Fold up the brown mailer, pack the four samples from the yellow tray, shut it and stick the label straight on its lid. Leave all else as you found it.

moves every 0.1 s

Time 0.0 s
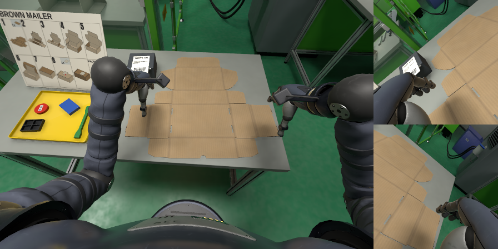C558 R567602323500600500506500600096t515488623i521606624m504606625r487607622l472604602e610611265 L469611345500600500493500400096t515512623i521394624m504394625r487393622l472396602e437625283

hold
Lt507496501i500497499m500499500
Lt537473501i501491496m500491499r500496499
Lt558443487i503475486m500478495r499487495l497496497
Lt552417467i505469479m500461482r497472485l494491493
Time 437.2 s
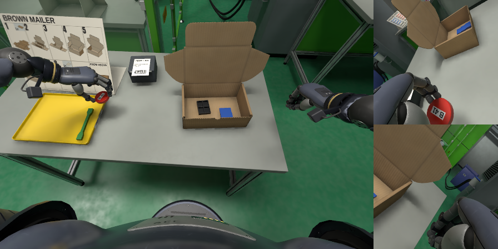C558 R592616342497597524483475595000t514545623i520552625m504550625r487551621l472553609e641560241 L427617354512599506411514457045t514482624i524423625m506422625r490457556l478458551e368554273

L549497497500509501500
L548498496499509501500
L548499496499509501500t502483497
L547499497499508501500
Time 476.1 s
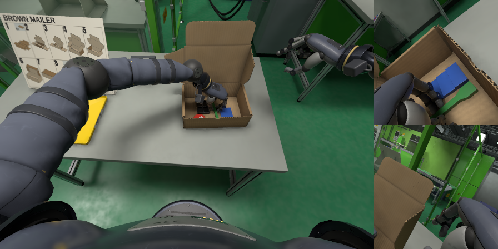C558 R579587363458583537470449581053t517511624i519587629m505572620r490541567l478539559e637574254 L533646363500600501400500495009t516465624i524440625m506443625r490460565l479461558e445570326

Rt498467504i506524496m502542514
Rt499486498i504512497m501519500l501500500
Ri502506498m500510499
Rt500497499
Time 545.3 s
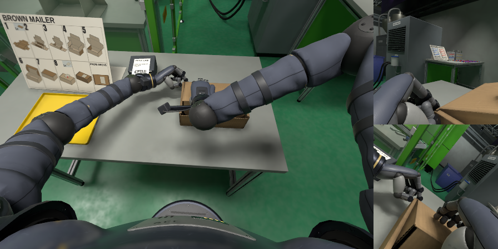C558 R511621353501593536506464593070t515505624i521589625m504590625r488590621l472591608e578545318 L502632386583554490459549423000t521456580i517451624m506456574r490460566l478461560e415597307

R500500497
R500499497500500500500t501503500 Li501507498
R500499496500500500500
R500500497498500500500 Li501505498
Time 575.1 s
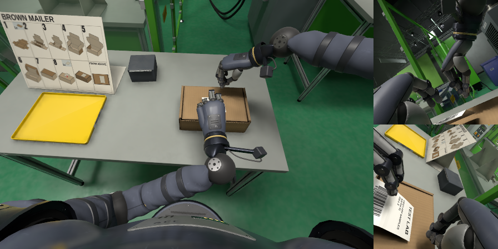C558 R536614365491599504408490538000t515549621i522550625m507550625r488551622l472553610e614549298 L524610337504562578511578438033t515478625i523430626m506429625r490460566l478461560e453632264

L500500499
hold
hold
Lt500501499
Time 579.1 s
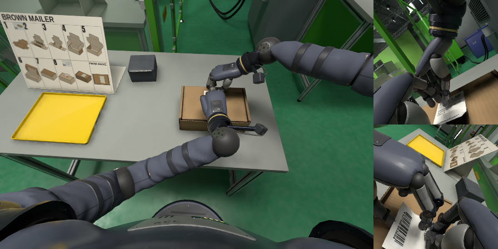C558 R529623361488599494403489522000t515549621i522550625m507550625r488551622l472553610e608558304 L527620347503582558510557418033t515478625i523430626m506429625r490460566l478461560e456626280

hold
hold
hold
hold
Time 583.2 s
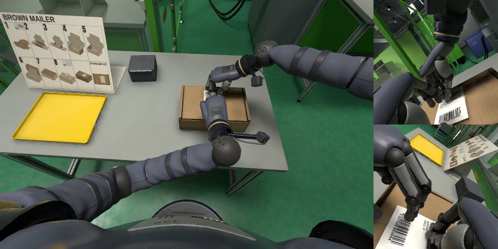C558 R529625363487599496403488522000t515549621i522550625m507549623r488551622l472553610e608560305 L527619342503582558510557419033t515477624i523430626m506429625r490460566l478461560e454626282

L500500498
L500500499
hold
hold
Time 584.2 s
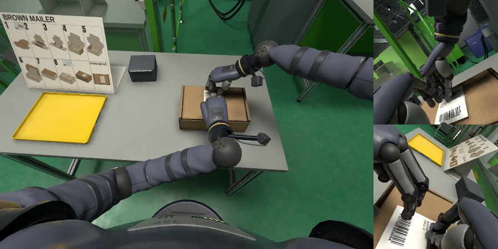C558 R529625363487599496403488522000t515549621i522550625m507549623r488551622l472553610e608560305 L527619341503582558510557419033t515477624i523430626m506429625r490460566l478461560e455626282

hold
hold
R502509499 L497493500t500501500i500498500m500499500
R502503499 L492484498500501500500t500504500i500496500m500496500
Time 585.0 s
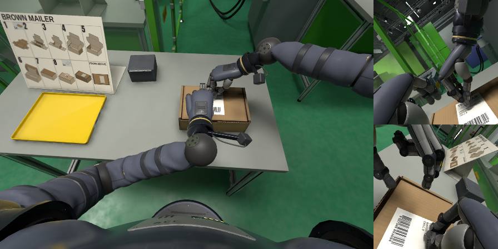C558 R529622361488599495403489522000t515549621i522550625m507550625r488551622l472553610e609558303 L515610341510577562498563422048t515484624i523422626m506421625r490460566l478461560e441625283

R499497494 L462498513507514501500t500509500i500492500m500492500
R500499492 L462500514508514501500t500502500i500498500m500498500e426479498
R501500490502500499500 L460501514508514501500t500508500i500492500m500492500
R501501490503500498500 L459501514507514501500t500503500i500497500m500497500
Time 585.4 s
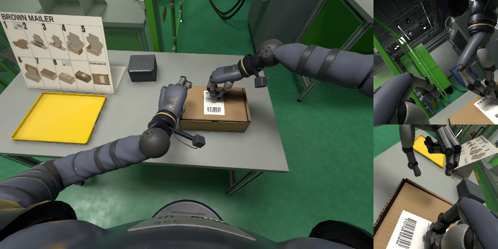C558 R529622357489599497403490522000t515549621i522550625m507550625r488551622l472553610e611557301 L499609347522570568481571432061t515491624i523415626m506415625r490460566l478461560e410617282

R500502492 L458501514507514500500t500507500i500493500m500493500
R500503495 L457502514507513499500t500505500e441459479
R500502497 L456503514505511498500
L456502515505510497500t500504500i500496500m500496500
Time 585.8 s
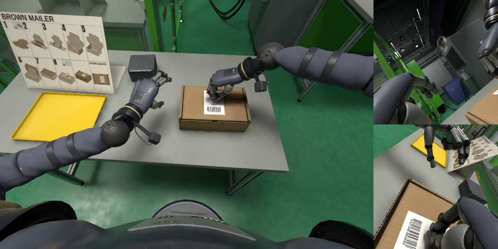C558 R529623355490599497403491522000t515549621i522550625m507550625r488551622l472553610e612557300 L483610353534565569472576442071t515496625i523410626m506410625r490460566l478461560e385600273

R501500500 L457501515505511497500t500504500m500496500
L459501513505511497500
L467501511503508498500
L475504508502505499500i500499499
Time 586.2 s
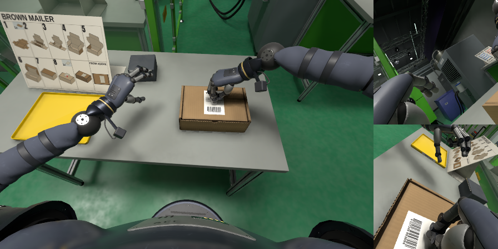C558 R530623355490599497403490522000t515549621i522550625m507550625r488551622l472553610e613557300 L466610359546559567467581452078t515500624i523407626m507407625r490460566l478461560e377595260

L486503505
L495502501500500500500
L500499500500500500500
hold
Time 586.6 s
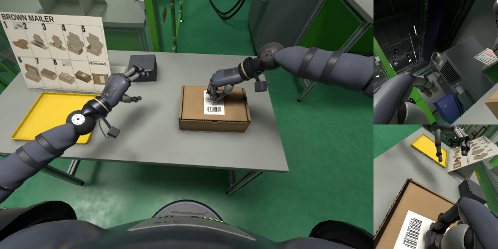C558 R529623355490599497403490522000t515549621i522550625m507550625r488551622l472553610e612557300 L462611360548558566466582453079t515500624i524406625m507407625r490460566l478461560e380600256

hold
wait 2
L501499499
L501498498e496493502
L500499498
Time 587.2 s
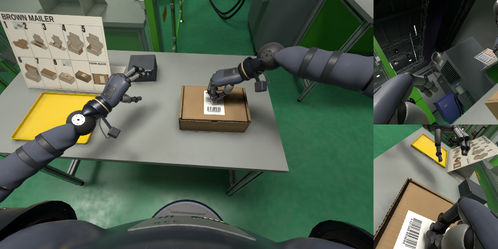C558 R529623355490599497403490522000t515549621i522550625m507550625r488551622l472553610e612557300 L462610359548558566466582453079t515500624i524406625m507407625r490460566l478461560e379599256

hold
L500500499
hold
hold
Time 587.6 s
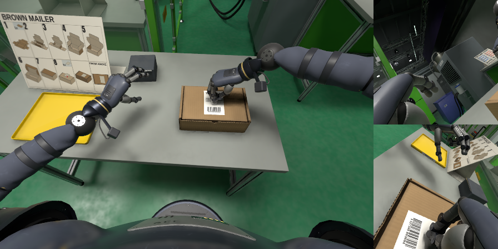C558 R529623355490599497403491522000t515549621i522550625m507550625r488551622l472553610e612557300 L462610359548558566466582453079t515500624i524406625m507407625r490460566l478461560e379599256

R499502500501500500500
R499504500502501501500
R499506500
R500506500
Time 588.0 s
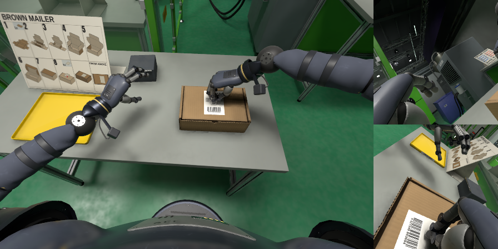C558 R529625355489599499403489522000t515549621i522550625m507550625r488551622l472553610e613558300 L462610359548558566466582453079t515500624i524406625m507407625r490460566l478461560e379599256

R500505500
R500505500
R500506501
hold
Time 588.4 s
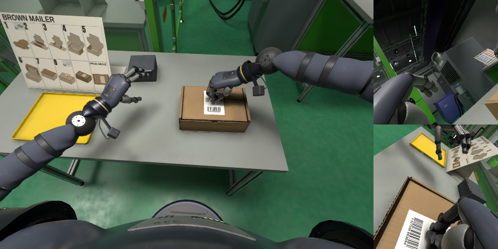C558 R529625356488599500403489522000t515549621i522550625m507549624r488551622l472553610e612558301 L462610359548558566466582453079t515500624i524406625m507407625r490460566l478461560e379599256

hold
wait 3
R501503500e499497501
R501500500
R501497500
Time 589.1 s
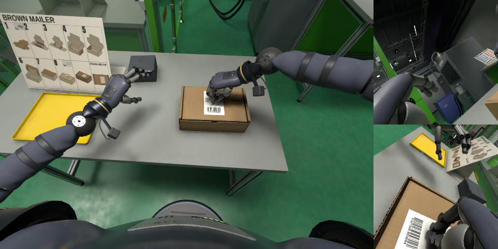C558 R529626356489599499403489522000t515549621i522550625m507550624r488551622l472553610e612558300 L462611359548558566466582453079t515500624i524406625m507407625r490460566l478461560e379600255

R501494499
R500492494
R499492486
R499496481
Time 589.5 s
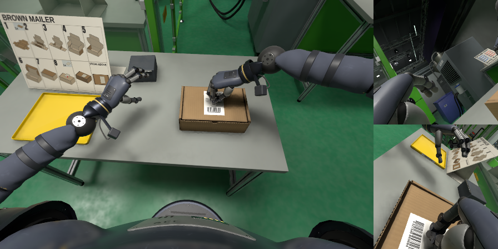C558 R529623352489599499403489522000t515549621i522550625m507550625r488551622l472553610e614556299 L462611359548558566466582453079t515500624i524406625m507407625r490460566l478461560e379600255

R499502480
R499506486
R499506493
R500507498
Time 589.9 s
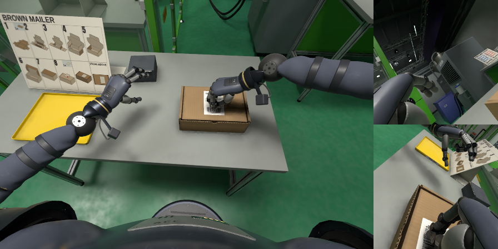C558 R528624346489599499403489522000t515549621i522550625m507550625r488551622l472553610e616556297 L462611359548558566466582453079t515500624i524406625m507407625r490460566l478461560e379600255

R501507500e499501501
R501506500
R501505500
R501505500
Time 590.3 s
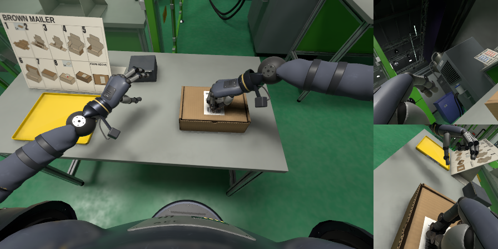C558 R529626347488599500403489523000t515549621i522550625m507549624r488551622l472553610e616556297 L462611359548558566466582453079t515500624i524406625m507407625r490460566l478461560e380600256

R501505500
hold
hold
hold
hold
hold
R501506500
R501507500
R501508500
R501509500
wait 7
R501500500
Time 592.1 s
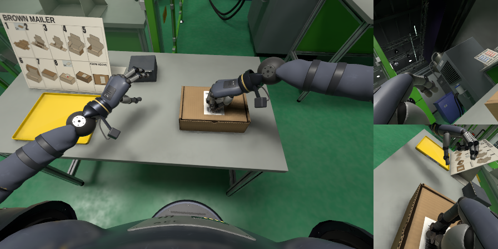C558 R528626347488599500403488523000t515549621i522550625m507549624r488551622l472553610e616556297 L462611359548558566466582453079t515500624i524406625m507407625r490460566l478461560e380600256

R502489500t505530481
R504473502500501501500t504521488i497485492m497494496r500502500l500502500
R509463503501502503500t501503498i499496497m497500499r500505500l500504500e509484490
R520466505501503504500t500481503i500514501m499513501r500515501l500513500
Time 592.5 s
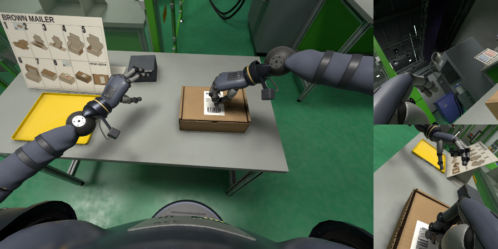C558 R530616347487599500404487524000t515550620i524548624m504550624r488552621l472555609e619552294 L462611359548558566466582453079t515500624i524406625m507407625r490460566l478461560e379600255

R531473509501504504500t500486504i498509501m500507501r500505500l501505500
R538479510501504504500t501479505i498513501m500510501r500509500l500507500
R540482510501504505500t500492502i498504500r500501499l500502500
R540483509501505505500t500488500i499511500m499512500r500510500l500511500
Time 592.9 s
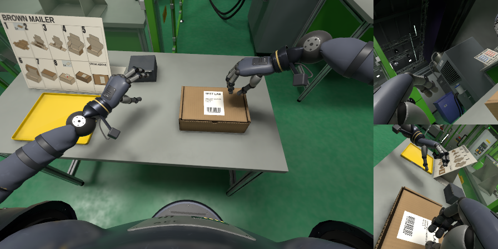C558 R545606351480598503407480529014t515532625i521562626m504560625r488563622l472564610e627552284 L462611359548558566466582453079t515500624i524406625m507407625r490460566l478461560e379600255

R541483508502506505500t500498500i500502500m500504501r500502500l500503500
R541484507503507504500t500491500i500509500m500510501r500509500l501509499e514499476
R541485507503507504500t500497500i500502500m500502500r500502500l500502499 Le497498503
R541487507503507504500t500489500i500511500m500511500r500511500l500511500e510500479
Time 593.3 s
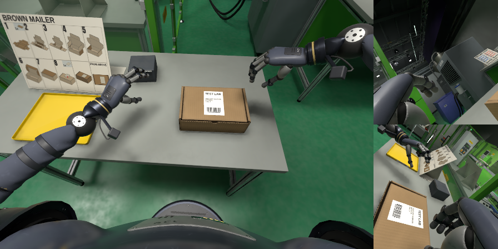C558 R563598355474596510412472538030t515525625i521570626m504570626r488570622l472572609e633552274 L462610359548558566466582453079t515500624i524406625m507407625r490460566l478461560e379599256

R540489507503507504500t500498500i500501500m500501500r500501500l500501500
R533491506503505504500t500491500i500509500m500509500r500509500l500509500
R524496504502503502500t500486500i500514500m500514500r500514500l500513499
R512498503501502501500t500479500i500521500m500520500r500517501l501518498
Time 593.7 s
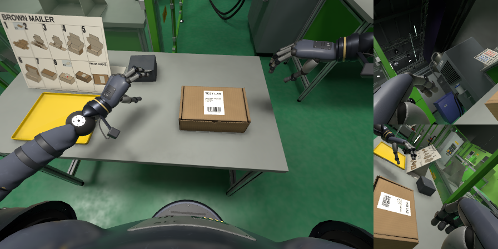C558 R578594358470594516416466543048t515516625i521579626m504579626r487579622l472582609e636553267 L462610359548558566466582453079t515500624i524406625m507407625r490460566l478461560e379599256

Rm500516500r500516500l501512498
R500500500
Rl500503499 L500500500
hold
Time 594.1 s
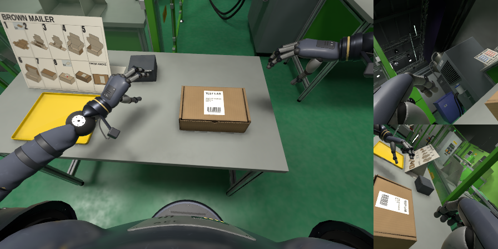C558 R579594358469594516417465544080t515499625i521594626m504594626r487595622l473594607e636553267 L462610359548558566466582453079t515500624i524406625m507407625r490460566l478461560e379599256

hold
hold
hold
hold
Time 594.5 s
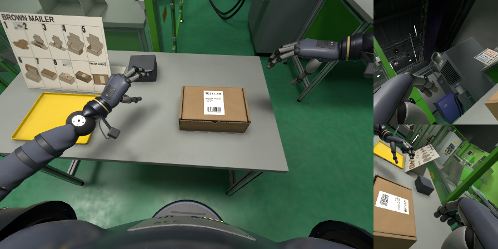C558 R579594358470594516417466544080t515499625i521594626m504595626r487595622l473596607e636553267 L462610359548558566466582453079t515500624i524406625m507407625r490460566l478461560e379599256

hold
hold
hold
hold
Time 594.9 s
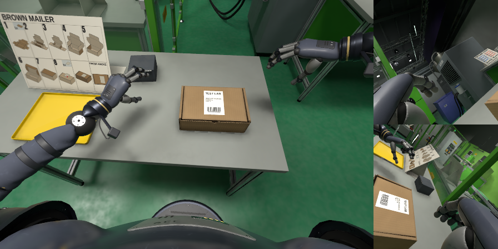C558 R579594358470594516417466544080t515499625i521594626m504595626r487595622l473596607e636553267 L462610359548558566466582453079t515500624i524406625m507407625r490460566l478461560e379599256

done
